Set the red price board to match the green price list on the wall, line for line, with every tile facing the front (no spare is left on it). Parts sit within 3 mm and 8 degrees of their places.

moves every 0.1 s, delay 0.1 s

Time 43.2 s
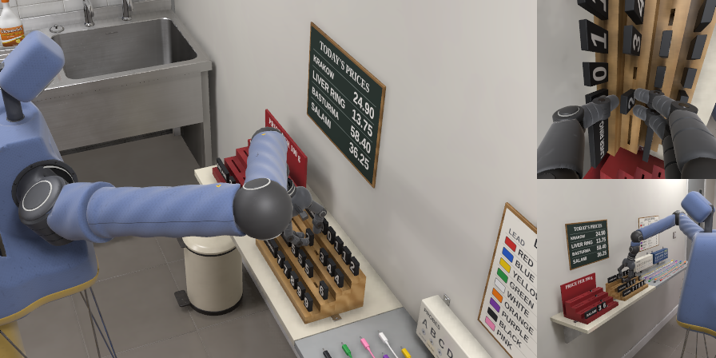C535 R530833654538591516416541464023t500476676i515522678m485522678e497720538

R498498500
hold
hold
hold
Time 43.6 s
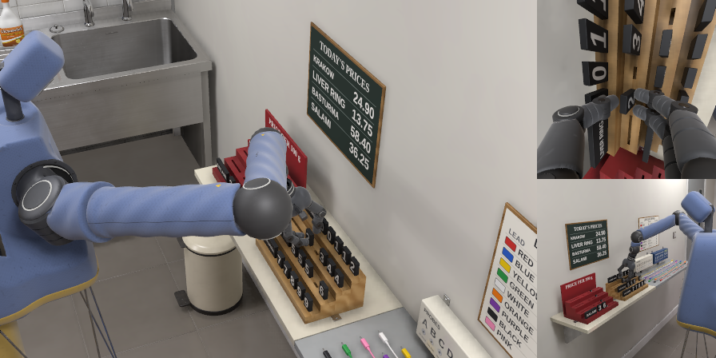C535 R530832654539591516416542464023t500476676i515522678m485522678e497720537

Rt500505500i500496500m500494500
hold
Ri500496500m500494499
Rt500505500i500496500m500494499
Rt500500501i500496500m500499500
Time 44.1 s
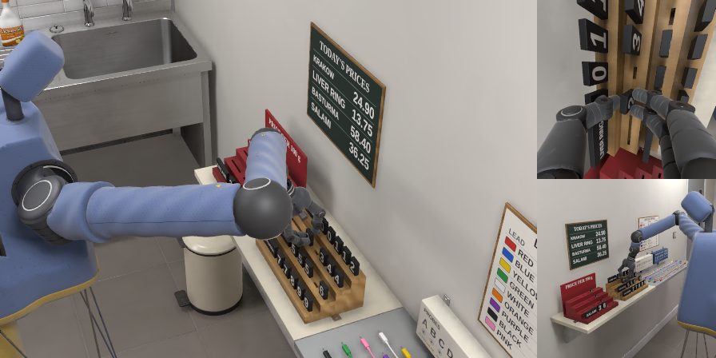C535 R530833654539591516416542464014t500480677i515518678m485517678e497720538

Rt500501500i500501500
Rt500506497i500497498m500495498
Rt500512495i500493497m500491496
Rt500515493i500489496m500488495
